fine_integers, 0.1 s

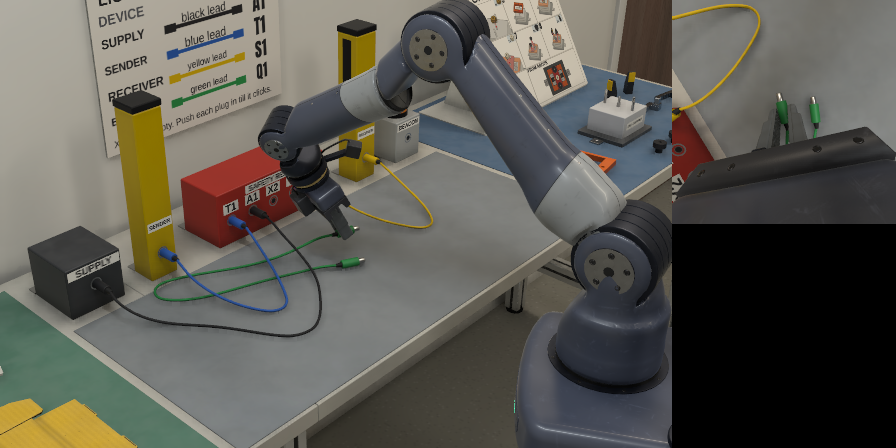R 507 -243 850, -33 -31 -89, -68 73 0, 14. Base. Camera 147 1142 1660, 23 -84 -49, -97 -25 -1
50707,-24325,85007,9852,-25085,2354,1377,0,0,0

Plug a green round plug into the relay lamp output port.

50574,-25121,85543,11616,-24412,2769,0,1,2,0
